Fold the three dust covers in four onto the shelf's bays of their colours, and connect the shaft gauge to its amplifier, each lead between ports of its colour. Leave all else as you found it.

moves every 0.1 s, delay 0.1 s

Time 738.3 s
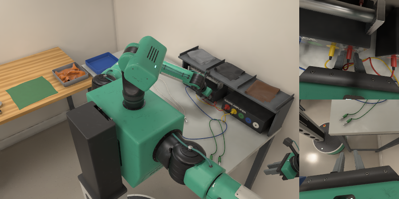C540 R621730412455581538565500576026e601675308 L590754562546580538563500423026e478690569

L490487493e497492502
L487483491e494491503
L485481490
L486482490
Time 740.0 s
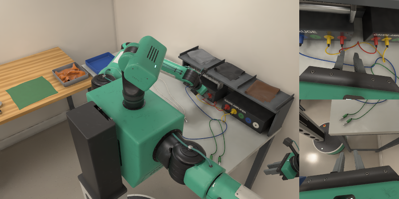C540 R621730412455581538565500576026e601675308 L582742547553580529547501412026e470683571

L498493475499518501500
L498495475500518500500
L497496475500518500500
L498498476499518500500
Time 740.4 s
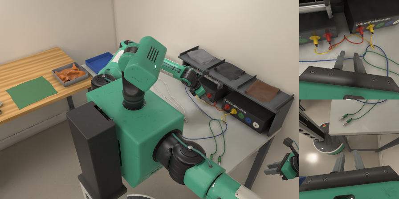C540 R621730412455581538565500576026e601675308 L582739536557581514522501403026e469681572

L499499477499517500500e502495500
L500501477500517500500
L500501477500518500500
L500502477500518500500
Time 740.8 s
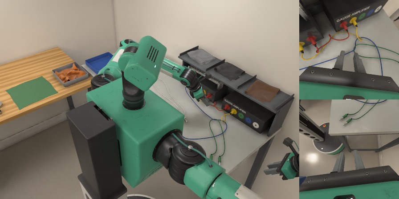C540 R621730412455581538565500576026e601675308 L582739526559581498497500400026e470679572

L499501477500518500500
L499501477499518500500
L499501477499518500500
L499502476500518499500e512497497
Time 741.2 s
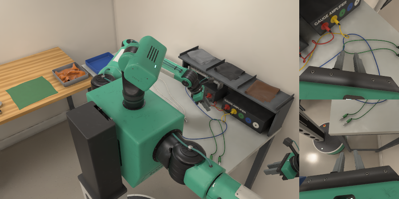C540 R621730412455581538565500576026e601675308 L582740517556581483471500404026e472679571

L498502476500518499500e512497497
L498501477500518500500e511502497
L498500478500517500500e512506496
L498501477499517500500e515504495
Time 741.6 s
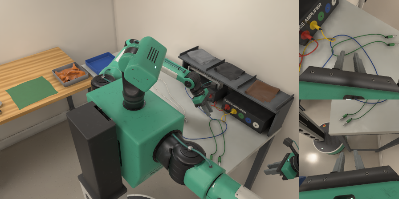C540 R621730412455581538565500576026e601675308 L583741507550581469447500415026e476678570

L498502477499518500500
L499501478500518500500
L498501478500518500500
L497501477500518500500
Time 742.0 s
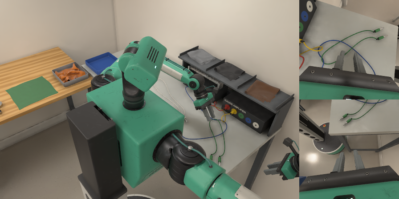C540 R621730412455581538565500576026e601675308 L583742497540581457427500432026e482680568

L497501478500517499500
L497501478500518499500
L497502479500518500500
L498503478499518500500e521507489
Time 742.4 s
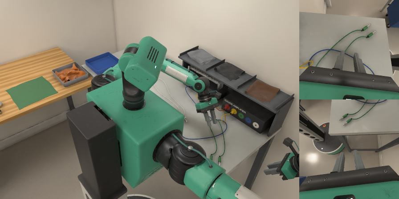C540 R621730412455581538565500576026e601675308 L582743488528581448412500453026e489684565

L497505477499517500500
L496507477500517500500
L496508477500518500500
L496508477500518500500
